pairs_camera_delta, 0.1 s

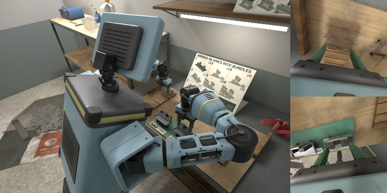R 210 162 913, 0 84 54, 65 41 -64, 64. L 140 -34 1257, 10 80 59, 64 41 -65, 77. Base. Camera 800, -10 -80 -60

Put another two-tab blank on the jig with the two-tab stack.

R: position x=+0 y=+1 z=+0 grip=-10 | L: position x=+0 y=+1 z=+1
